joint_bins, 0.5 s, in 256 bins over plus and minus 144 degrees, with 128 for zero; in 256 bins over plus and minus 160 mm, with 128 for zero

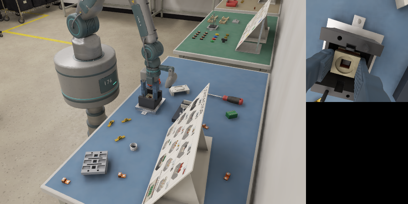R joints 3 38 123 1 19 78, 475 -24 53, 1 0 -100, 99 13 1, 41. Torso joints 269. Base. Camera 1029 -874 732, -45 69 -57, 84 54 -2

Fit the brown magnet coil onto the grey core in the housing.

128 129 128 128 127 128 4 128 128 128 128
